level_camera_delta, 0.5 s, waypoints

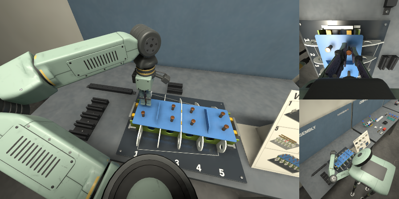R -14 373 326, 0 100 -1, 20 1 98, 12. Base. Head 0 49. Camera 482, 0 75 66, 100 0 0

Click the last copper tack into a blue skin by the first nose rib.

R500519500500500500488 B500500500
